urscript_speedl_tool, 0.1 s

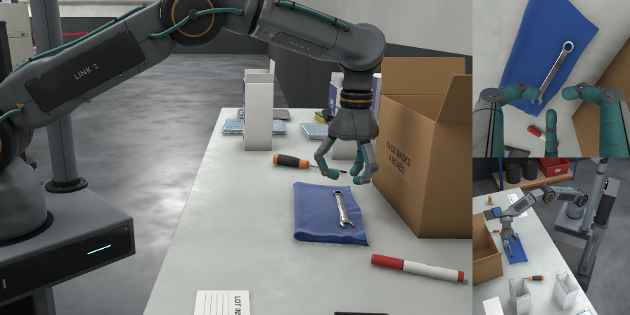R 227 301 802, 0 100 0, 99 0 -13, 37, tips 0 -27 133, 23 13 132, -23 13 132. Camera 380, 0 30 95, 100 0 0

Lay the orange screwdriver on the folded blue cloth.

speedl(in_tool([0.000, 0.000, 0.000, 0.00, 0.00, 0.00]), a=5)
rq_move(158)
set_thumb([0.000, -0.110, 0.080])
set_index([0.100, 0.050, 0.080])
set_middle([-0.100, 0.060, 0.080])
